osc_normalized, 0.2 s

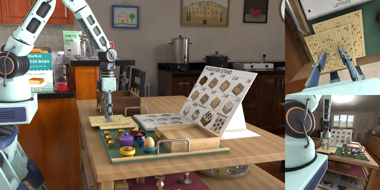R 424 56 45, 0 0 -100, 3 -100 0, 50. Base. Camera 277 -1269 376, 22 96 -17, 97 -23 1

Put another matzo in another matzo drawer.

[-0.018, 0.035, 0.131, -0.051, -0.017, 0.014, 0.39, 0.000, 0.000, 0.000]
